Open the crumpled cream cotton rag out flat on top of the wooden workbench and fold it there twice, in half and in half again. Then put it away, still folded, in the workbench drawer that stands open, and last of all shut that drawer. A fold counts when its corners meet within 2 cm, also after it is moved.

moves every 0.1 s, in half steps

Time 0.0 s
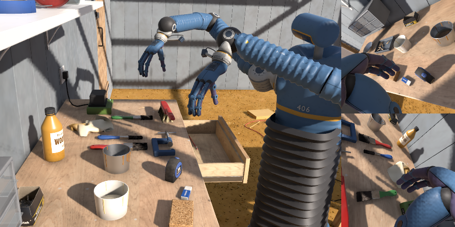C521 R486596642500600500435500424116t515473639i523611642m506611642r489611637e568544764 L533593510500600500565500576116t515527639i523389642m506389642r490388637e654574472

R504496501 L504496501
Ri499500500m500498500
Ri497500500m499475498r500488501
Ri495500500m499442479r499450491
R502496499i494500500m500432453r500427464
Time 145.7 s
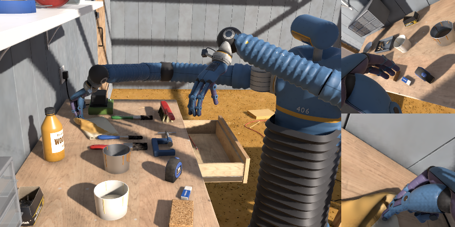C521 R403645605503600500403503526000t516528645i515543643m506537577r491533563e500606698 L533593510500600500565500576116t515527639i523389642m506389642r490388637e654576471

Rm501500496r500501497
R504490501r500501497
R507482502499500504500m501500496r500501497
R512470505500498506500
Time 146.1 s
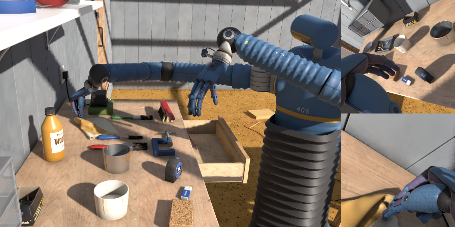C521 R403643605501600499403501525000t516529645i515543643m506537576r491534559e500606699 L533593510500600500565500576116t515527639i523389642m506389642r490388637e654576471

R518458511503496510500r500502498
R523456513503496510500
R521464512502496508500
R515476508
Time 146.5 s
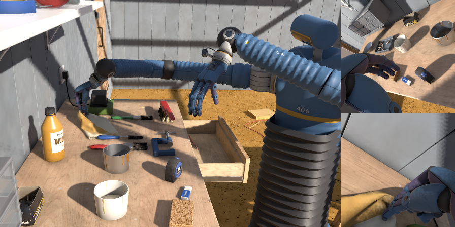C521 R407636608495600501403495522000t516528645i515543643m506536576r491536558e502605703 L533593510500600500565500576116t515527639i523389642m506389642r490388637e654576471

R508488504501498502500 L502496499
hold
hold
hold
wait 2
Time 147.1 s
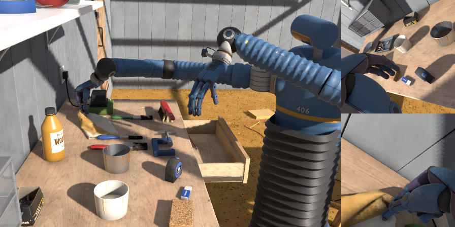C521 R407636608495600501403495522000t516528645i515543643m506536576r491536558e502604704 L533593510500600500565500576116t515527639i523389642m506389642r490388637e654576471

hold
R497502497499502498500
R491512492499504496500
R484524488498504494500e490504470
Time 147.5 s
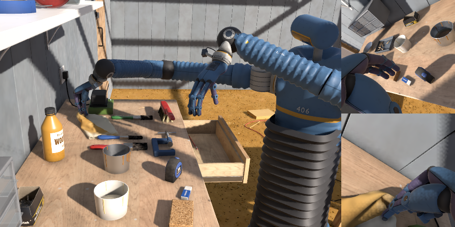C521 R405638607497600501403497524000t516529645i515543643m506536576r491536558e502605703 L533593510500600500565500576116t515527639i523389642m506389642r490388637e654575471

R481532485498504494500e489504466
R486528490499504496500
R494520494t501532495i506471482m500500497
R499506498t500522498i503483489m500499498r500499503
